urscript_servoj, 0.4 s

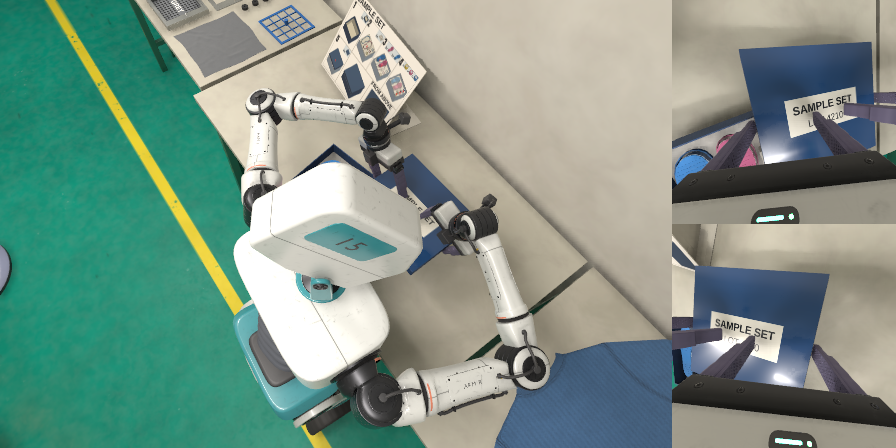R joints 83 21 -70 101 -93 87 -109, 440 33 170, 7 36 -93, 14 -93 -34, 106. L joints 79 66 -63 120 99 -87 60, 416 220 174, 15 -31 -94, 8 -94 32, 106. Torso joints 323. Base. Camera -50 -234 1214, 23 37 -90, 86 -51 1
servoj([1.4511, 0.3661, -1.2248, 1.7643, -1.6236, 1.5177, -1.9036]) # right
rq_move(43) # right
servoj([1.3814, 1.1573, -1.1049, 2.0916, 1.7199, -1.5168, 1.0418]) # left
rq_move(45) # left
set_torso([0.323])
set_base([0.000, 0.000, 0.0000])

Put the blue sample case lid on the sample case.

servoj([1.4350, 0.3503, -1.2159, 1.7757, -1.6256, 1.4722, -1.8959]) # right
rq_move(57) # right
servoj([1.3532, 1.1950, -1.0902, 2.1177, 1.7503, -1.4493, 1.0218]) # left
rq_move(57) # left
set_base([0.000, 0.000, -0.0001])
